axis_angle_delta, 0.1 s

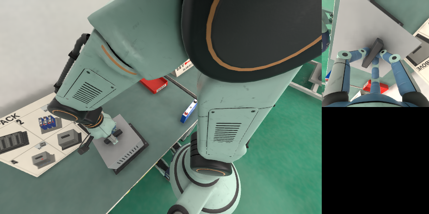R 287 210 176, 0 0 -100, 100 -1 0, 7, tips 0 -22 146, 4 3 146, -6 3 145. Base. Camera 26 162 650, 39 -37 -84, -69 -72 0

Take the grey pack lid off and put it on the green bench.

position: 0.0 0.0 0.7; rotation: -0.07 0.99 -0.08 0.1; gripper: 2.5; thumb: 0.0 2.5 -1.3; index: -3.2 -1.9 -3.0; middle: 2.9 -1.7 -2.6
base: 0.0 0.0 0.0
